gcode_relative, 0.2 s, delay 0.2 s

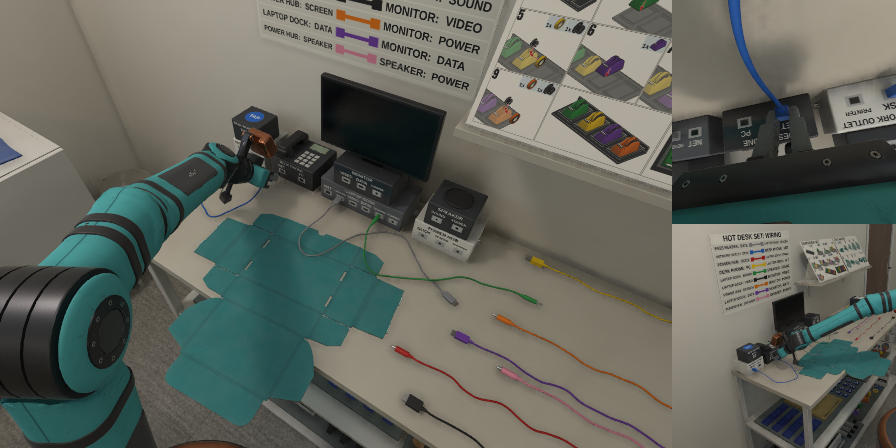R 742 453 864, 76 10 -65, -13 99 -1, 14. Camera 226 -213 1555, 53 43 -73, 65 -76 3

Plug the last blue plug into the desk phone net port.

G91 G1 X0.8 Y-0.3 Z0.2 A0.0 B0.0 C0.0 S0.0
